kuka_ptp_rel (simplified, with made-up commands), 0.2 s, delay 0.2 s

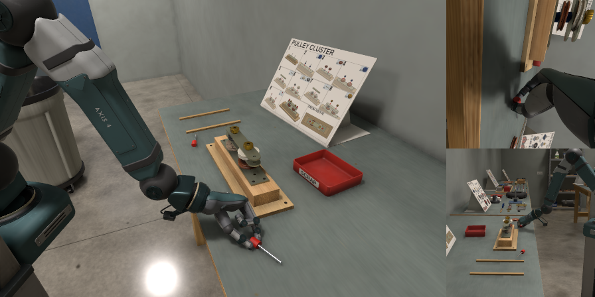R joints 82 30 131 -40 -63, 112 -540 13, -46 -62 -64, 80 -60 0, 4, tips 15 33 124, 16 59 125, 7 45 62. Torso joints 580. Base. Camera -321 -594 505, 84 20 -51, 19 -98 -7

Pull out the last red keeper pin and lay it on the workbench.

GRIP(0.0)
SET_thumb({thumb_x -0.1, thumb_y -2.4, thumb_z 1.5})
SET_index({index_x -0.4, index_y 1.4, index_z 1.1})
